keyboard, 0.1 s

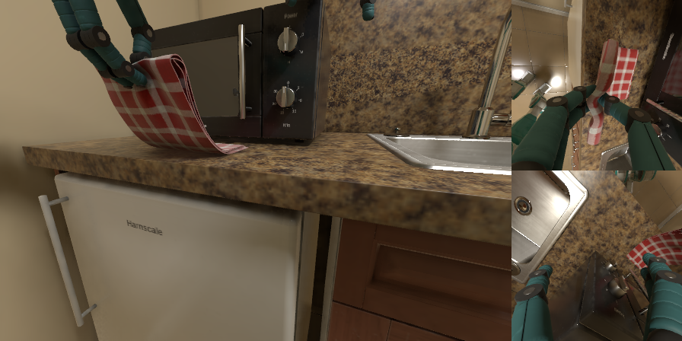R 127 -178 376, 0 100 0, -92 0 -39, 126, tips 0 -75 146, 12 74 147, -12 74 147. L -153 -54 274, 13 93 34, 32 -36 88, 0, tips 0 9 147, 12 -5 147, -12 -6 147. Camera 971, 0 26 97, 100 0 0

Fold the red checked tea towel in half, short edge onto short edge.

-
